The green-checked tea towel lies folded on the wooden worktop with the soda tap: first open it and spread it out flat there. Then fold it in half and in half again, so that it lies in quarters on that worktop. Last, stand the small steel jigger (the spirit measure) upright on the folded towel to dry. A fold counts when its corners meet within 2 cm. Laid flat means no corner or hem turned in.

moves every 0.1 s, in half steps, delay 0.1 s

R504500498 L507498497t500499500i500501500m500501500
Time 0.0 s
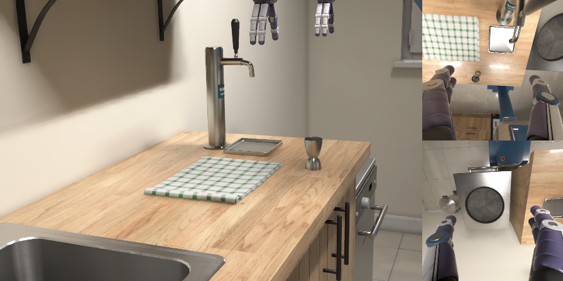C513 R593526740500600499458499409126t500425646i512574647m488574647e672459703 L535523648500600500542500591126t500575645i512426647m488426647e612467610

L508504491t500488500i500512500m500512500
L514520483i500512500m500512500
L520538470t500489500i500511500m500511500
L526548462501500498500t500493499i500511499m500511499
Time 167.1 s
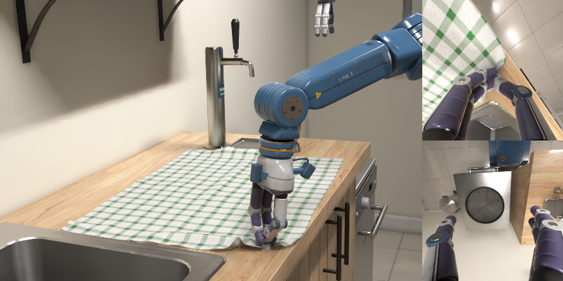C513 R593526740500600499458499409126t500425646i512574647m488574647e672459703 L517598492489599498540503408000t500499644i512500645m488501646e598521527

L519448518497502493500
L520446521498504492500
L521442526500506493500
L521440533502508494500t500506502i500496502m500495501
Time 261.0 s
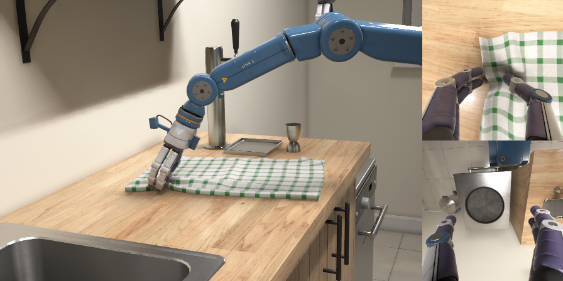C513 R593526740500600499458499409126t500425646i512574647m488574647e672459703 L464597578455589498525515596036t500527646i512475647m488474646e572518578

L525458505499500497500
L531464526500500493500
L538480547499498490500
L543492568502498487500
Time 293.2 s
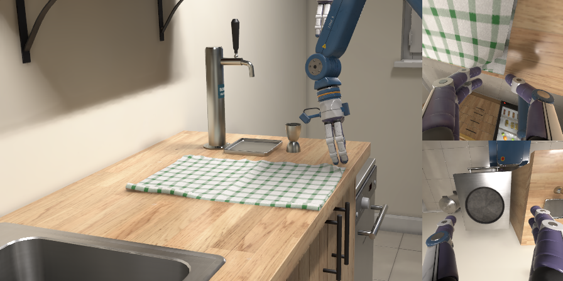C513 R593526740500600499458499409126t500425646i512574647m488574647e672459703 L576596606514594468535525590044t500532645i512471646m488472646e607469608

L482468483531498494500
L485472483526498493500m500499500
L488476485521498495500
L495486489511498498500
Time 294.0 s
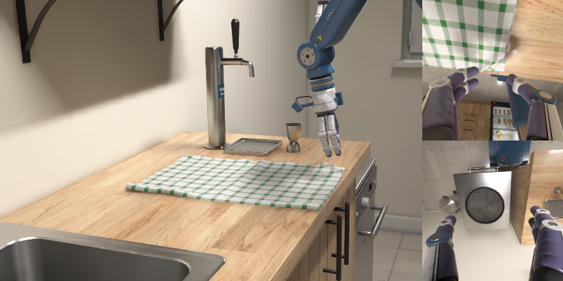C513 R593526740500600499458499409126t500425646i512574647m488574647e672459703 L571589605519598491534502594050t500534645i512468646m488467647e604470571

L503508492502534501500
L504512493502548504500t500495500m500505500
L503514495501558506500t500495500i500504500m500505500
L503514495501560506500i500502500m500502500
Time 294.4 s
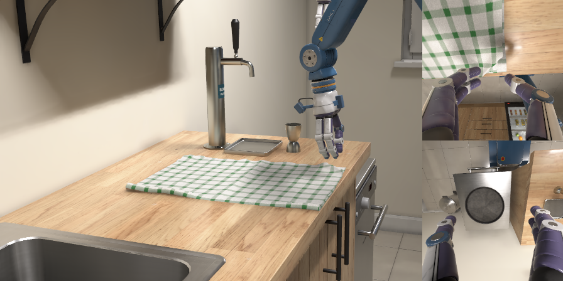C513 R593526740500600499458499409126t500425646i512574647m488574647e672459703 L571591604514598488558502582040t500529645i512472646m488472647e604469575

L503516492501560506500i500502500m500503500
L503518492502546504500t500496499i500503499m500503499
L503518492501532503500t500499500i500499500m500501500
L503518492502516501500t500501500i500501500
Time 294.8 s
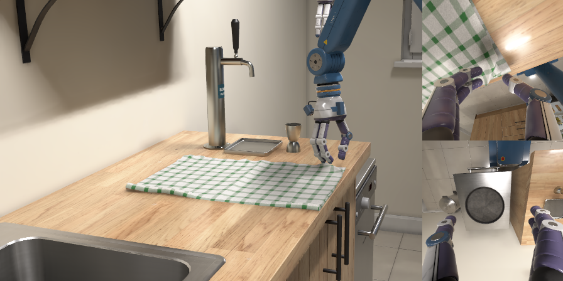C513 R593526740500600499458499409126t500425646i512574647m488574647e672459703 L571595604506599485584503554033t500525645i512475646m488475646e604468580

L504518493
L506516492500500500500t500501500
L504514491
hold
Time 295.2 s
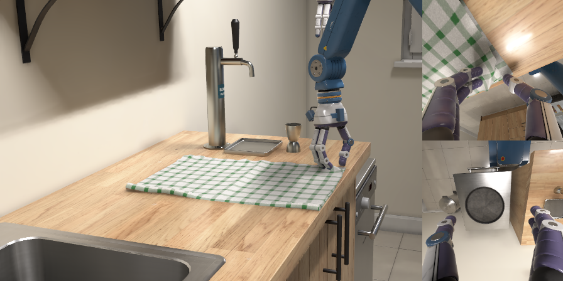C513 R593526740500600499458499409126t500425646i512574647m488574647e672459703 L571599604505599485587503550034t500526645i512475646m488475646e601470582

hold
L504498493
hold
Lt500496500i500504500m500505500
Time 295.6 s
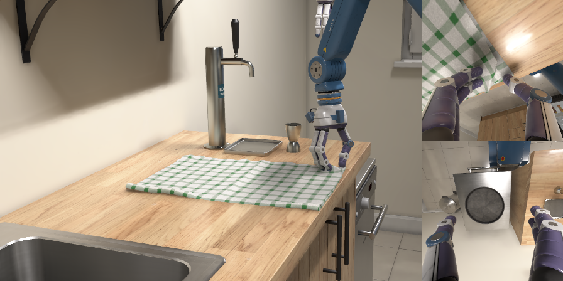C513 R593526740500600499458499409126t500425646i512574647m488574647e672459703 L571599604505599485587503550034t500526645i512475646m488475646e601471582

hold
L503500492499500502500t500496500i500504500
Lt500496500i500504500m500505500
Lt500496500i500504500m500505500
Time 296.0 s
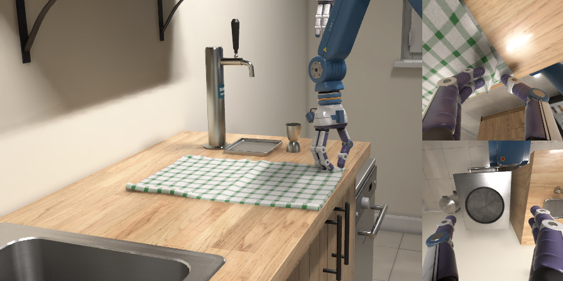C513 R593526740500600499458499409126t500425646i512574647m488574647e672459703 L571600604504599485587504550026t500522645i512479646m488479646e601471582

L504498493499500502500t500496500i500504500m500505500
Lt500496500i500504500m500505500
L504500493499500502500t500496500i500504500m500505500
L504500493498500503500t500496500i500504500m500505500
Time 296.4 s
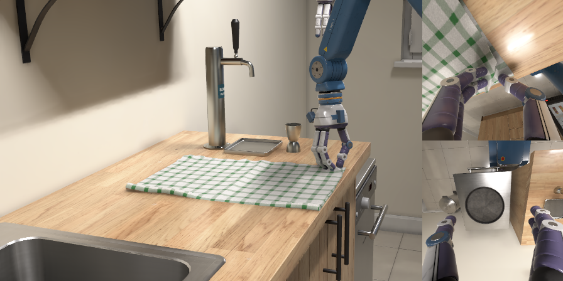C513 R593526740500600499458499409126t500425646i512574647m488574647e672459703 L571599604504599484587505549016t500517645i512484646m488485647e601470583

Lt500496500i500504500m500505500
Lt500496500i500504500m500505500
Lt500496500i500504500m500505500
Lt500496500i500504500m500505500
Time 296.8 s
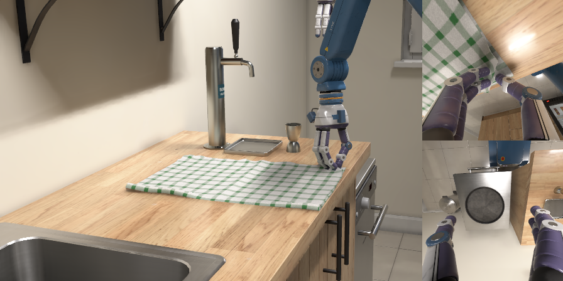C513 R593526740500600499458499409126t500425646i512574647m488574647e672459703 L571600604502599483587506549006t500513645i512488646m488491647e602470585

Lt500496500i500504500m500505500
Lt500496500i500504500m500505500
Lt500496500i500505500m500505500
Lt500495500i500505500m500506499
Lt500496500i500506500
L503500492t500497499i500503499m500504499
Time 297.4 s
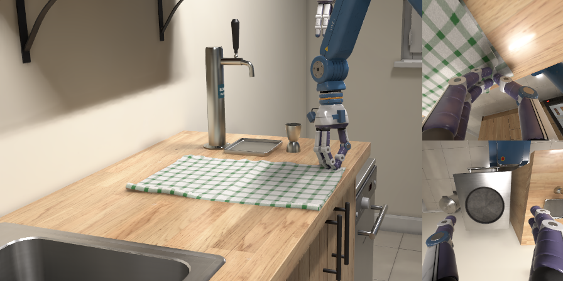C513 R593526740500600499458499409126t500425646i512574647m488574647e672459703 L571599604502599483587506549000t500510647i512491648m488495648e602470585

Lt500488494i500510495m500511495
Lt500479489i500517492m500517492
Lt500473484i500521489m500521488
hold
